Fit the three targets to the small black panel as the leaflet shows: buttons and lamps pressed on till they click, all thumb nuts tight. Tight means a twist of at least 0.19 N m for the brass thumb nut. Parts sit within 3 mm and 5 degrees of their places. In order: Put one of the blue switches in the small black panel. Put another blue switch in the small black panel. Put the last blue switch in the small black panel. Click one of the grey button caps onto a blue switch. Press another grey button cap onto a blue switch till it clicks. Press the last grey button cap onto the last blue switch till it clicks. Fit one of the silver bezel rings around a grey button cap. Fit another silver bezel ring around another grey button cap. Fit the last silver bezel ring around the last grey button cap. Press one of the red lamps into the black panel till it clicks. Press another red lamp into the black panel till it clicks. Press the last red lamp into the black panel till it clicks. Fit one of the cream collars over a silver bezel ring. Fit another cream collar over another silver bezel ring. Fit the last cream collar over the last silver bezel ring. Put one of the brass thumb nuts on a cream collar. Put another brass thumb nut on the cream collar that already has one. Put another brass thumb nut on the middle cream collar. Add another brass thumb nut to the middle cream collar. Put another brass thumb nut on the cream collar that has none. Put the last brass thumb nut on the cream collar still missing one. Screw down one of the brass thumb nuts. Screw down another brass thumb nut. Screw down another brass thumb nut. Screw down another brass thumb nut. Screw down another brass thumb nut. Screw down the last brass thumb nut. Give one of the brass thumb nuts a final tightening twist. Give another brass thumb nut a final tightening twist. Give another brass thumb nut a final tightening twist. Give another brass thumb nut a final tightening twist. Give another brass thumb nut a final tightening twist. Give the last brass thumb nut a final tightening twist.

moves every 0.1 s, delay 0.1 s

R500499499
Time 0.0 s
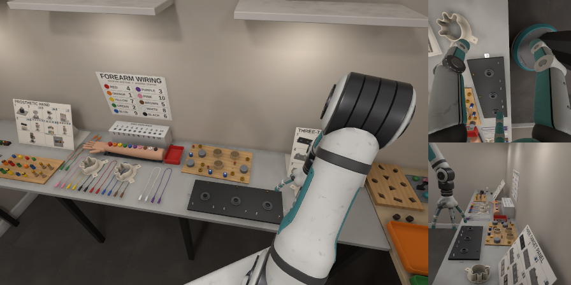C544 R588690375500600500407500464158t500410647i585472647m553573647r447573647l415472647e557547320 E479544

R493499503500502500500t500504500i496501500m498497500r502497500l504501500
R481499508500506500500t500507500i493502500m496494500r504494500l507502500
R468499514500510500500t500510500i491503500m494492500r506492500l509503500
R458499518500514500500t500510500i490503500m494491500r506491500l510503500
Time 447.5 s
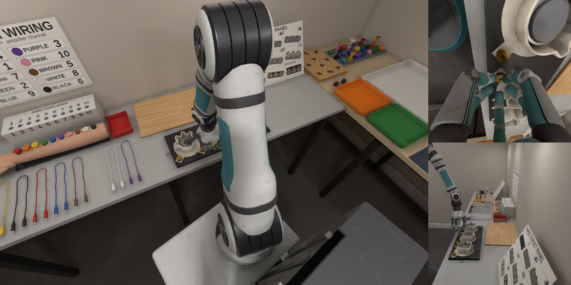C553 R498689393509597522536477590025t500479645i519494645m512516645r488516644l481494645e508541328 E463554

R502499499501487500500t500501500i499500500m499499500r500499500l501500500
R502500499501488500500t500507497i491503495m494492495r506492496l510503495
R501499499500490500500t500499501i502499501m501502501r499502501l498500501
R502499499500493500500t500498502r498503502l496499502
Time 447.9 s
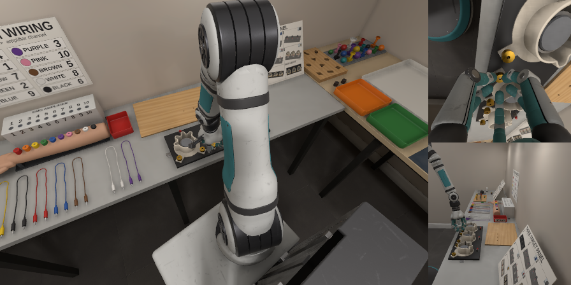C553 R499689393504597523518476595018t500481644i515495643m509513644r490513644l484495643e509540327 E463554

R501499499500496500500
Rt500498501
hold
hold
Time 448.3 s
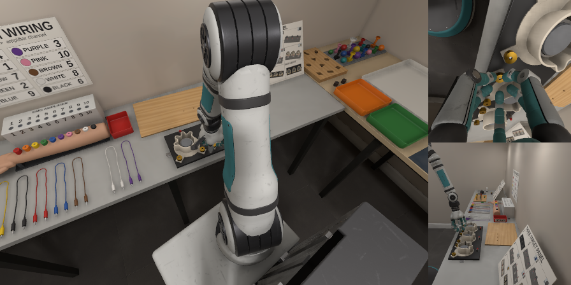C553 R499689392503597523513476596030t500477647i522493647m513519647r487518646l478493647e510540327 E463554

R502508502501498500500
R502516503501496500500
R502516503500494500500
R501510503500494500500
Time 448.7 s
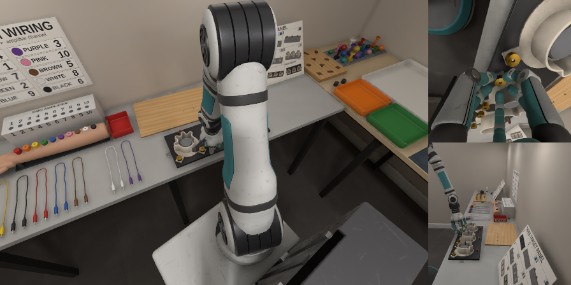C553 R499694394502597524508476597030t500477647i522493647m513519647r487518646l478493647e509543332 E463554

R501506501500496500500
R501504500t500502500i498501500m499498500r501499500l502501500
R501501500t500506500i495502500m497495500r503496500l505502500
R501499501t500509500i492503500m495493500r505493500l508503500
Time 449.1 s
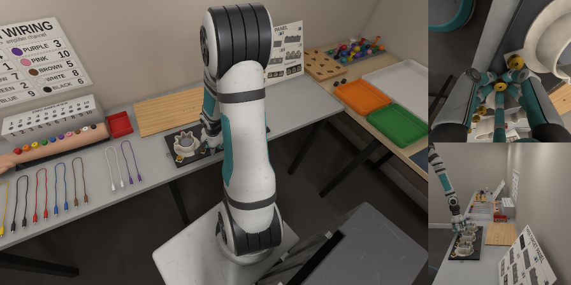C553 R499696394501597524505476597027t500479647i520493647m513518647r487518647l479494647e509544334 E463554

R501499501t500506500i495502500m497495500r506492500l505502500
Rt500501500i499500500m499499500r502498500l501500500
Rt500511493i485505491m491488491r508489491l515504491
Rt500521486i472509480m483477480r516478480l527509480
